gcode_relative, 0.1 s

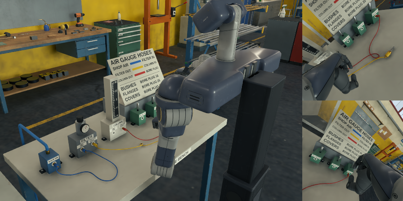R 470 -360 270, 25 -4 -97, 95 -16 25, 13, tips 18 27 106, 17 66 108, 6 44 74, -10 40 66, -22 39 60. L 392 -131 81, -2 -8 -100, -97 22 0, 10, tips 17 -29 106, 18 -65 108, 6 -44 75, -10 -40 66, -21 -39 59. Base. Camera -364 828 850, 60 -68 -43, -74 -67 1

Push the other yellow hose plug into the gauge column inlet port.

T1 G91 G1 X0.1 Y-0.4 Z-0.2 A0.0 B0.0 C0.0 S12.7
T2 G91 G1 X-0.1 Y-0.3 Z0.0 A0.0 B0.0 C0.0 S10.3
M100 (base) 0.3 -24.0 -0.1
